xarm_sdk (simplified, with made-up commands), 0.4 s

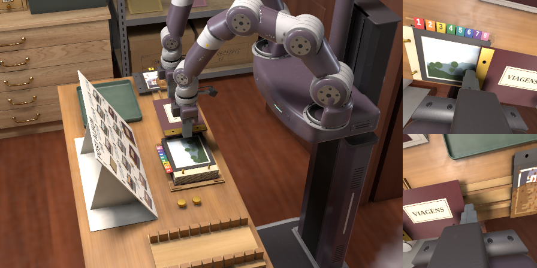R 380 -275 938, 0 -1 -100, -7 -100 1, 0. L 393 -62 938, -1 1 -100, -7 -100 -1, 0. Base. Camera 842 1343 2129, -26 -73 -63, -95 32 2
right.set_servo_cartesian([379.7, -274.5, 937.7, 179.4, 0.0, -3.9])
right.set_gripper_position(0)
left.set_servo_cartesian([393.5, -61.5, 938.4, -179.4, 0.5, -3.8])
left.set_gripper_position(0)
base.move(0.0, 0.0, 0.0)

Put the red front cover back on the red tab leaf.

right.set_servo_cartesian([385.3, -214.7, 937.4, 180.2, 0.2, -3.7])
left.set_servo_cartesian([400.8, -8.1, 940.3, -179.8, 0.4, -3.8])
left.set_gripper_position(30)
base.move(0.2, 0.1, 0.0)
